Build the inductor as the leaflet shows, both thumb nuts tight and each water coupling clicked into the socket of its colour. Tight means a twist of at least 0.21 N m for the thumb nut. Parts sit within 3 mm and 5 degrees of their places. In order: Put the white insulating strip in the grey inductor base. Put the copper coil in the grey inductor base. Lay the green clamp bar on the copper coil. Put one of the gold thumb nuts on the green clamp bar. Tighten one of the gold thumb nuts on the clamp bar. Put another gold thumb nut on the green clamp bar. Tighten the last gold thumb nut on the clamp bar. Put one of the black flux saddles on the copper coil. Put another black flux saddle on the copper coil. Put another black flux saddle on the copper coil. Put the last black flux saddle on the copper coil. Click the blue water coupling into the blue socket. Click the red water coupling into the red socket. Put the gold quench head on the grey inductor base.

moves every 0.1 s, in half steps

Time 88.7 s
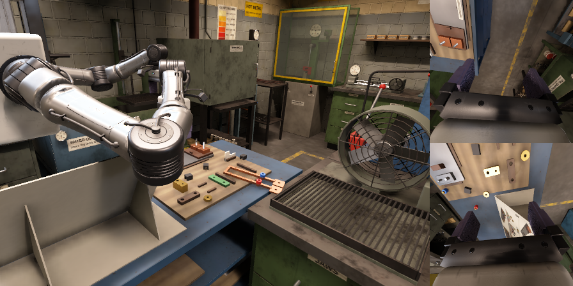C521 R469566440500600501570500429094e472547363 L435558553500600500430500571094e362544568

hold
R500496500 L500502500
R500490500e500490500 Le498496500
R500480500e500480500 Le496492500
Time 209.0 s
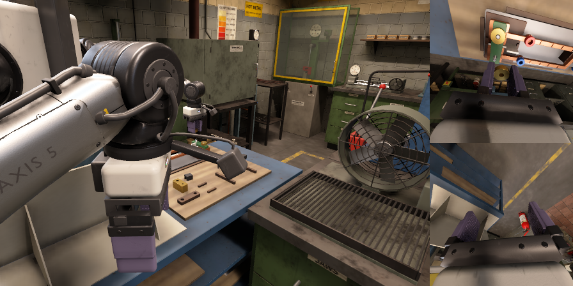C521 R479553314501600500505500400094e430535254 L479594529500600500431500428027e402528550

L508498522500482500500
L506510516500486500500
L504520510500492500500
L504526504500496500500
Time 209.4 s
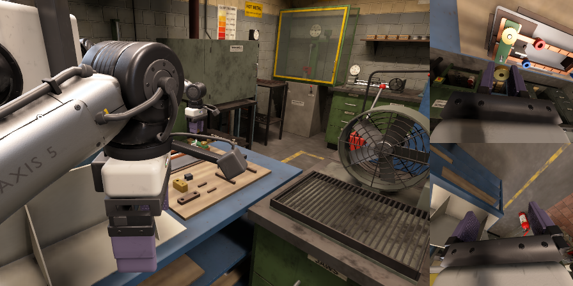C521 R479553314501600500505500400094e430535254 L480596532500600500438500422027e402530550

L502526502
L500520502
L500514502
hold
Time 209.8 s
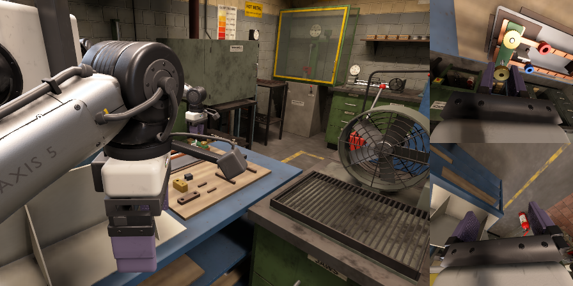C521 R479553314501600500505500400094e430535254 L480600532500600500438500422027e403532549

hold
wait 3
L500502500
L500504498
L498508498
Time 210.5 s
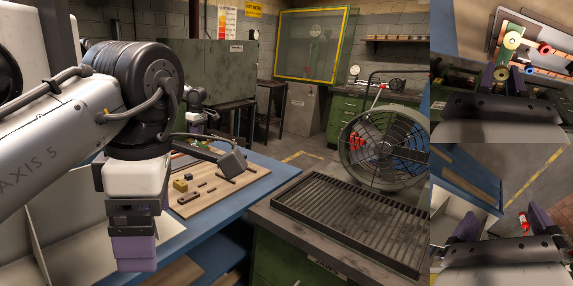C521 R479553314501600500505500400094e430535254 L480601532500600500438500422027e403533549

L498510500
L498510502
L498508500
L500506500
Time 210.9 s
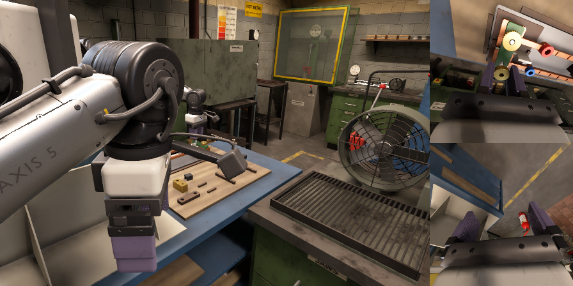C521 R479553314501600500505500400094e430535254 L480603532500600500438500422027e403534549

L500506500
L500506500
L500506500
L500504500
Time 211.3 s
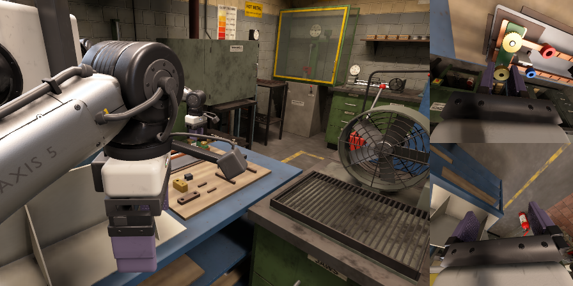C521 R479553314501600500505500400094e430535254 L480604532500600500438500422027e403534549

L500504500
hold
hold
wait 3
L500502500
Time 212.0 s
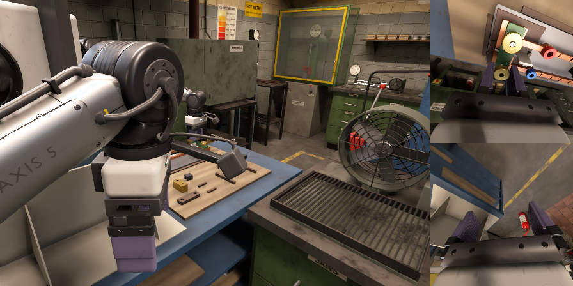C521 R479553314501600500505500400094e430535254 L480605532500600500438500422027e403535549

hold
L498504500
L500506500
L500506500
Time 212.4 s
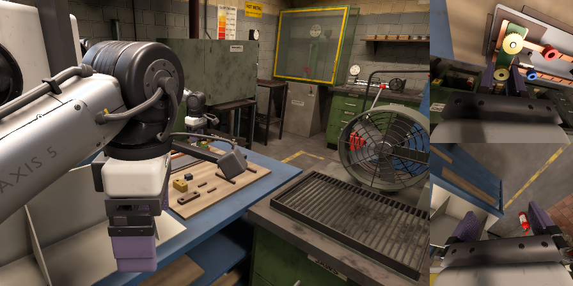C521 R479553314501600500505500400094e430535254 L480606532500600500438500422027e403535549

L500506498
L500504500
L500506500
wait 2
L500506500500522500500
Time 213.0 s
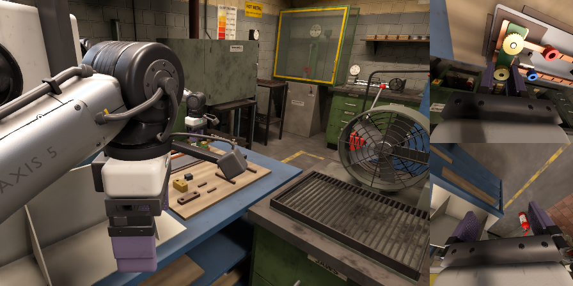C521 R479553314501600500505500400094e430535254 L480606532500600500438500422027e403536549

L500506500500548500500
L500506500500574500500
L500506502500596500500
L500506500500606500500
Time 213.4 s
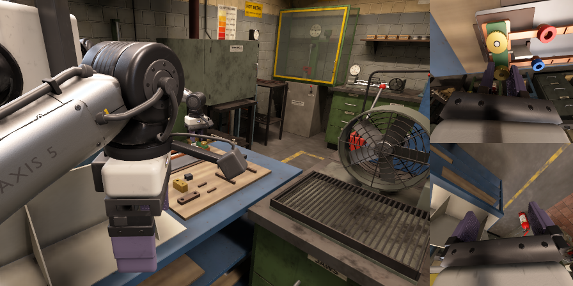C521 R479553314501600500505500400094e430535254 L480606532500600500407500463027e403535549

L500506500500608500500
L500506500500606500500
L500504500500606500500
L500504500500608500500
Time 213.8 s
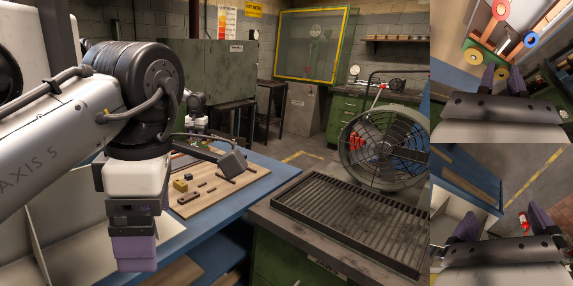C521 R479553314501600500505500400094e430535254 L480606532500600500409500541027e404534549

L500504500500608500500
L500504500500608500500
L498504498500608500500
L498504498500608500500
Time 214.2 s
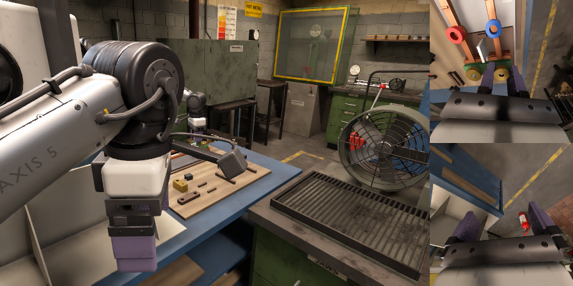C521 R479553314501600500505500400094e430535254 L479606532500600500466500594027e404534549

L498506498500608500500
L498506498500608500500
L498506498500608500500
L496506498500608500500
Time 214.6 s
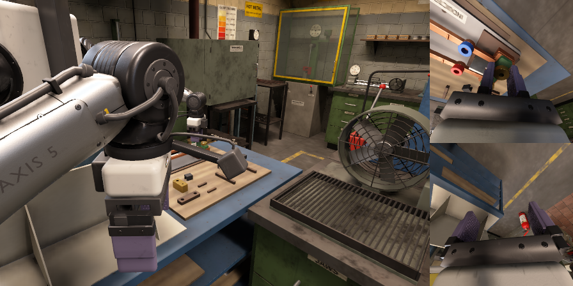C521 R479553314501600500505500400094e430535254 L479606532500600500544500590027e404533549

L496506498500608500500
L496506498500606500500
L496504498500608500500
L496504498500608500500
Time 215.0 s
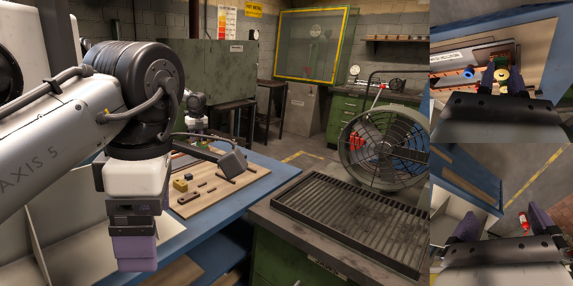C521 R479553314501600500505500400094e430535254 L479606532500600499595500531027e404533549

L496506498500608500500
L496506500500606500500
L498504500500608500500
L498504500500608500500
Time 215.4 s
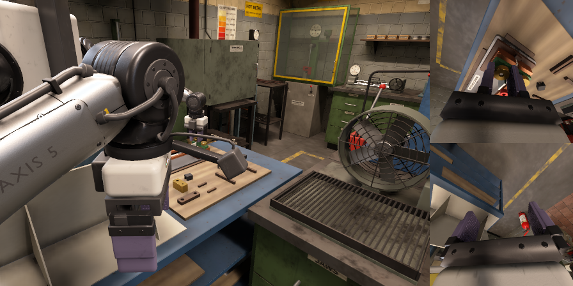C521 R479553314501600500505500400094e430535254 L479606532500600499588500453027e405532549

L498504500500608500500
L498504500500608500500
L498504500500604500500
L498504498500586500500
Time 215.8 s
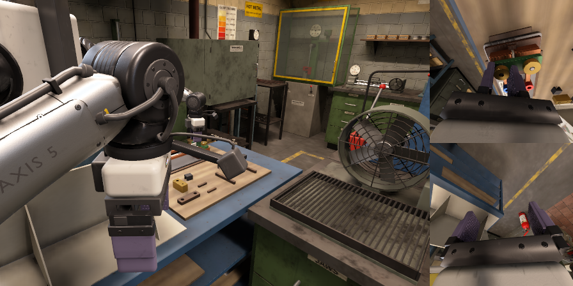C521 R479553314501600500505500400094e430535254 L480606532500600500529500404027e405532549

L498504498500562500500
L498504498500534500500
hold
hold
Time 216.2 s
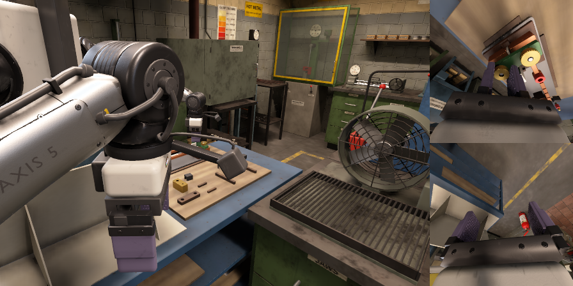C521 R479553314501600500505500400094e430535254 L480606532500600500500500400027e405531549

hold
hold
L498504498500500500515
L498504498500500500506
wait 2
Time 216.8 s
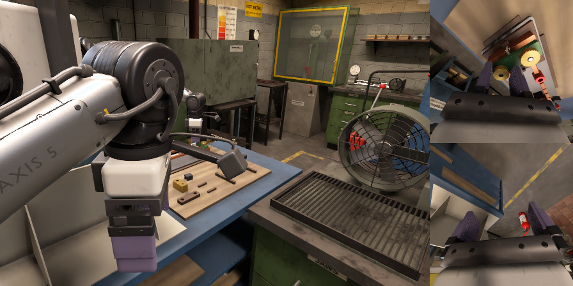C521 R479553314501600500505500400094e430535254 L479607532500600500500500400033e405532549

L502500500
hold
L502500502500488500500
L500500502500468500500
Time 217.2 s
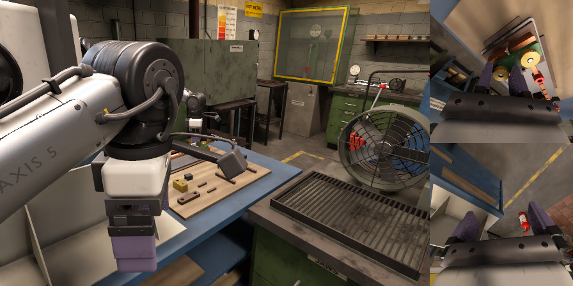C521 R479553314501600500505500400094e430535254 L480607532500600500503500400033e405532549

L500502500500440500500
L500502500500414500500
L500500500500398500500e502496500
L500498500500394500500
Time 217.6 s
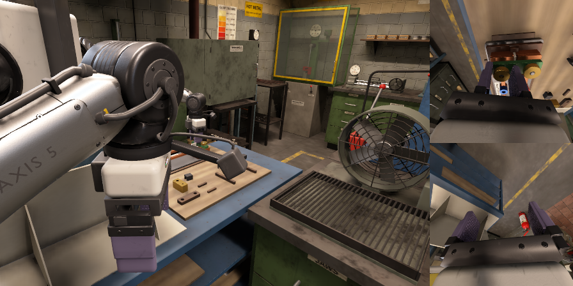C521 R479553314501600500505500400094e430535254 L479607532499600500559500419033e405532549

L502498500500392500500
L500500500500392500500
L498500500500394500500
L500500500500394500500
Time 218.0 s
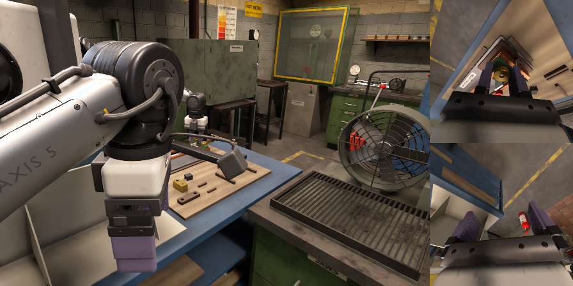C521 R479553314501600500505500400094e430534254 L479607532500600500599500487033e405532549

L500500500500394500500
L500500500500392500500
L500500500500394500500
L500500500500392500500
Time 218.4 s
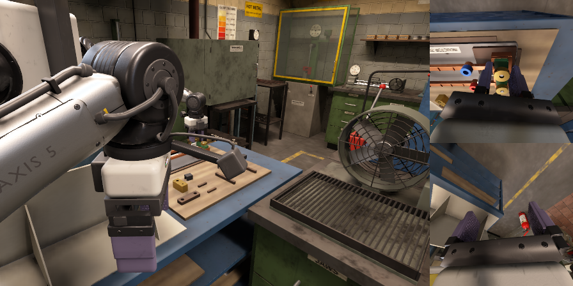C521 R479553314501600500505500400094e430534254 L479607532500600500578500562033e404533549

L500500500500392500500
L500500498500394500500
L500500498500394500500
L500500500500394500500
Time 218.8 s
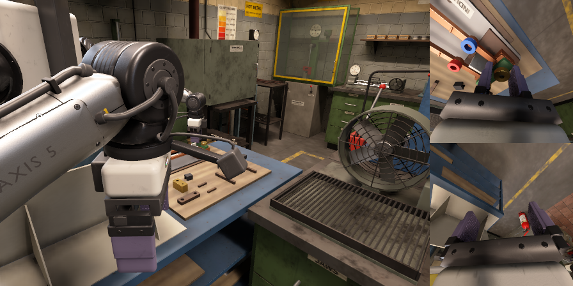C521 R479553314501600500505500400094e430534254 L479607532500600500509500600033e404533549

L500500500500394500500
L500502500500394500500
L500502500500392500500e502498502
L500500500500392500500
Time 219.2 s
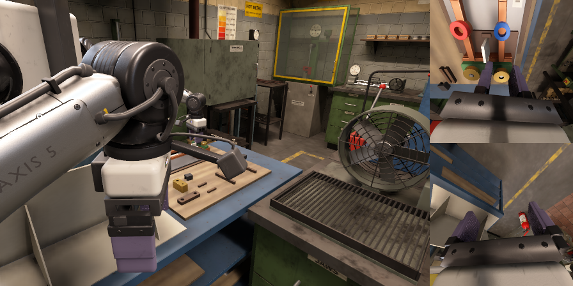C521 R479553314501600500505500400094e430535254 L479607531500600500434500575033e404534549

L500496500500392500500
L500498500500394500500
L500502500500394500500
L500502500500394500500
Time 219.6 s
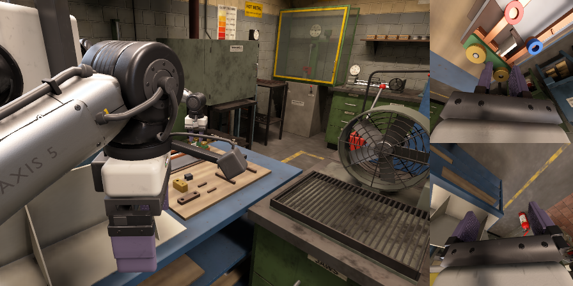C521 R479553314501600500505500400094e431535254 L479607531500600500400500504033e404534549

L500500502500394500500
L500500502500392500500
L498500500500404500500
L498500500500428500500
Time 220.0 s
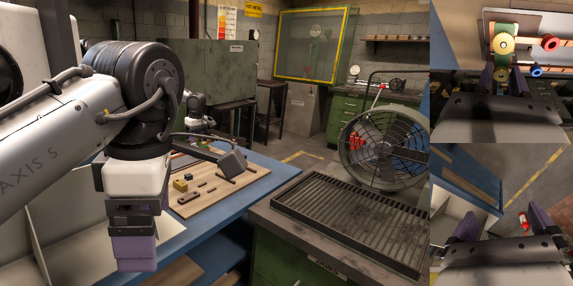C521 R479553314501600500505500400094e431535254 L480607532499600500426500433033e403535549

L500500500500454500500
L502500500500480500500
hold
hold
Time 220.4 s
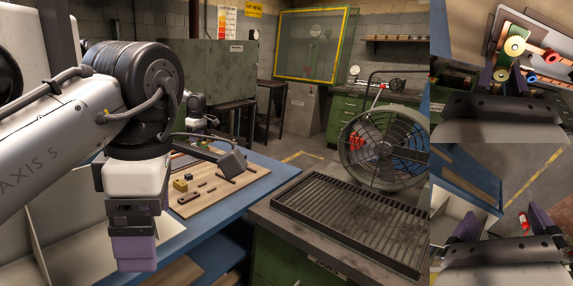C521 R479553314501600500505500400094e431535254 L480607532499600500441500419033e403536549

L500500500500500500467
hold
hold
hold
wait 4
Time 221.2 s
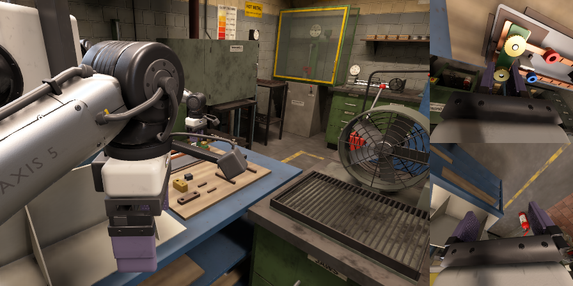C521 R479553314501600500505500400094e431535254 L480607532499600500441500419027e403536549

L498500498500522500500
L498500500500548500500
L498500498500576500500
L500500498500596500500
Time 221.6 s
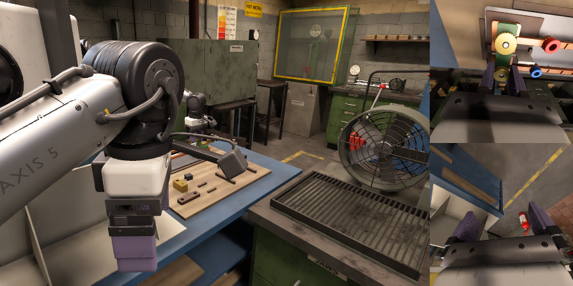C521 R479553314501600500505500400094e431535254 L480607532499600500418500443027e403535549

L500500498500606500500
L498500496500608500500
L498500498500608500500
L498500498498608500500
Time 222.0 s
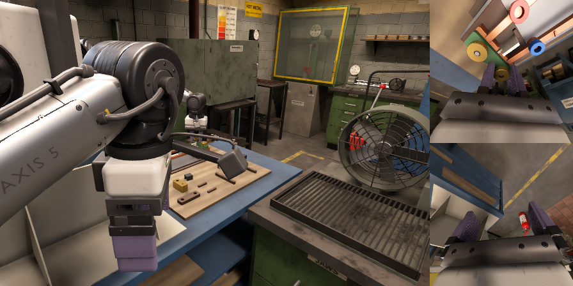C521 R479553314501600500505500400094e431535254 L480607532500600501402500519027e404535549

L498500498498608500500
L498500498500608500500
L498500498500608500500
L498500498500608500500
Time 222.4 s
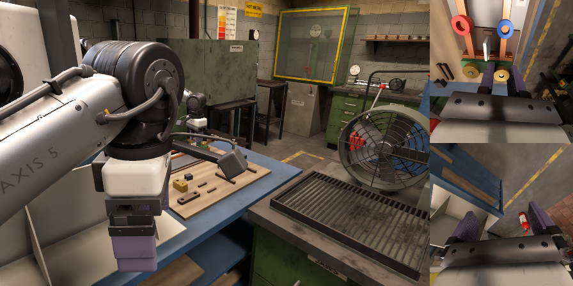C521 R479553314501600500505500400094e431535254 L479607532500600500446500584027e404534549

L498500498500606502500
L498500498500608502500
L498500498500608500500
L496498500500608500500
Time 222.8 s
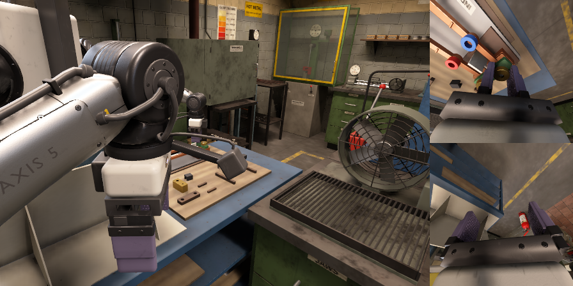C521 R479553314501600500505500400094e431535254 L479607532501600500524500597027e404534549

L496498500500608500500
L496498500500608502500
L496498500500608502500
L496498502500606500500
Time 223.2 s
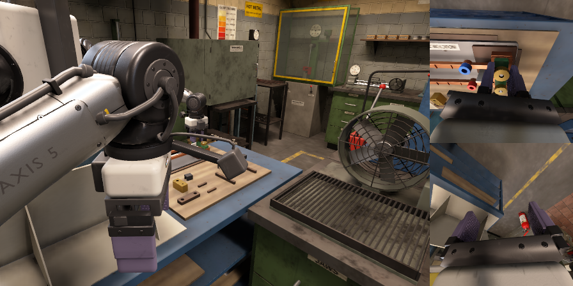C521 R479553314501600500505500400094e431535254 L479607532500600500587500550027e404533549

L496498502500608500500
L498498502500608500500
L498498502500608500500
L498498502500608500500
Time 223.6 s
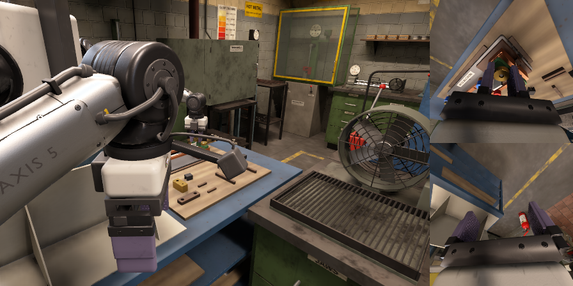C521 R479553314501600500505500400094e431535254 L479607532500600499596500472027e405533549

L498498502500608500500
L498498500500608500500
L498498500500606500500
L498498500500604500500
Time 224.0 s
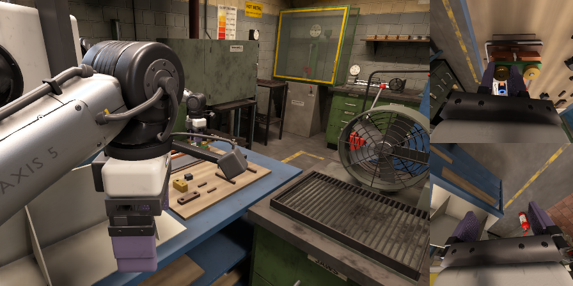C521 R479553314501600500505500400094e431535254 L480607532500600500546500411027e405532549

L498498500500584500500
L498498500500560500500
L498498500500534500500
hold
